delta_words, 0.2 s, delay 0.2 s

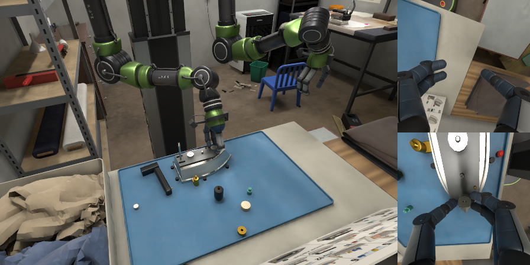R 33 540 648, 0 100 0, -36 0 93, 24, tips 0 -21 145, 12 21 146, -12 20 146. L 387 401 784, 0 100 0, 84 0 54, 60, tips 0 39 137, 12 -38 138, -12 -38 138. Base. Camera 1419, -2 59 81, 100 4 0

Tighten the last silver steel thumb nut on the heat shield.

R up 1 tipaway 0 close 24t500517492i500486495m500486495 L right 0 close 1t500500500i500501500m500501500 B500500500
